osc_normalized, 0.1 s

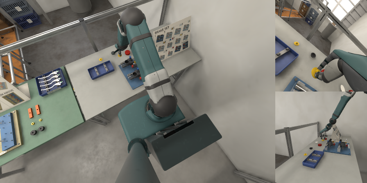R 683 6 147, -1 0 -100, 100 -2 -1, 1, tips 15 35 124, 16 58 126, 6 44 68. Base. Head -25 68. Camera -8 149 934, 34 -16 -93, -42 -91 0

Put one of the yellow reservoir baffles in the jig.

[-0.105, -0.045, 0.057, 0.002, -0.007, -0.022, 1.00, 0.000, 0.000, 0.000, 0.000, 0.000, 0.000, 0.000, 0.000, 0.000, 0.000, 0.000, 0.000, 0.000, 0.000]
